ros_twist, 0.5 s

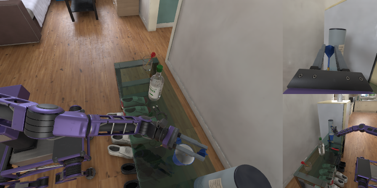R 814 -375 255, 69 -70 20, -71 -71 -4, 30. Camera 554 -433 753, 19 57 -80, 97 -25 4

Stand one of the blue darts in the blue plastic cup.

twist: {linear: {x: -0.010, y: 0.013, z: -0.162}, angular: {x: -0.05, y: -0.05, z: -0.01}}
gripper: {position: 0.018}
